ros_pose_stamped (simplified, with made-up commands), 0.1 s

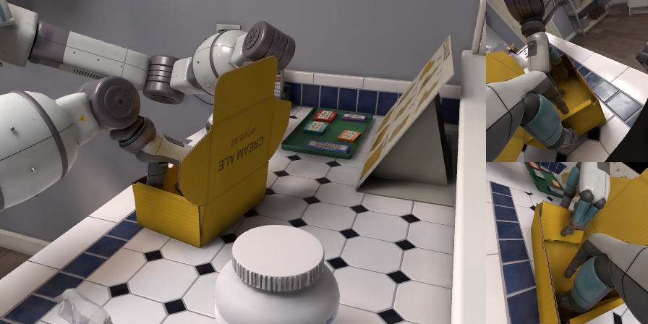R 705 91 24, 0 0 -100, 69 73 0, 17, tips 21 30 154, 23 82 155, 9 54 93. L 733 230 61, 0 1 -100, 14 99 1, 19, tips 21 -30 154, 22 -86 154, 9 -54 93. Base. Camera 1149 -580 474, -39 82 -41, 90 43 0
right_pose: {position: {x: 0.7045, y: 0.0907, z: 0.0236}, orientation: {x: 0.369, y: 0.930, z: -0.001, w: 0.002}}
right_gripper: {position: 0.0174}
right_thumb: {thumb_x: 0.0213, thumb_y: 0.0302, thumb_z: 0.1536}
right_index: {index_x: 0.0230, index_y: 0.0819, index_z: 0.1546}
right_middle: {middle_x: 0.0086, middle_y: 0.0541, middle_z: 0.0929}
left_pose: {position: {x: 0.7333, y: 0.2295, z: 0.0606}, orientation: {x: 0.069, y: 0.998, z: 0.005, w: 0.001}}
left_gripper: {position: 0.0195}
left_thumb: {thumb_x: 0.0207, thumb_y: -0.0303, thumb_z: 0.1538}
left_index: {index_x: 0.0224, index_y: -0.0862, index_z: 0.1545}
left_middle: {middle_x: 0.0088, middle_y: -0.0541, middle_z: 0.0931}
base: {forward: 0.0000, left: 0.0000, turn_left: 0.000}

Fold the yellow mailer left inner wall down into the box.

right_pose: {position: {x: 0.7051, y: 0.0876, z: 0.0086}, orientation: {x: 0.367, y: 0.930, z: 0.000, w: 0.002}}
right_gripper: {position: 0.0395}
right_thumb: {thumb_x: 0.0195, thumb_y: 0.0174, thumb_z: 0.1548}
right_index: {index_x: 0.0209, index_y: 0.0995, index_z: 0.1557}
right_middle: {middle_x: 0.0086, middle_y: 0.0539, middle_z: 0.0928}
left_pose: {position: {x: 0.7359, y: 0.2286, z: 0.0576}, orientation: {x: 0.069, y: 0.998, z: 0.005, w: 0.000}}
left_gripper: {position: 0.0183}
left_thumb: {thumb_x: 0.0212, thumb_y: -0.0314, thumb_z: 0.1534}
left_index: {index_x: 0.0224, index_y: -0.0856, index_z: 0.1543}
left_middle: {middle_x: 0.0088, middle_y: -0.0541, middle_z: 0.0932}
base: {forward: 0.0001, left: -0.0001, turn_left: 0.000}
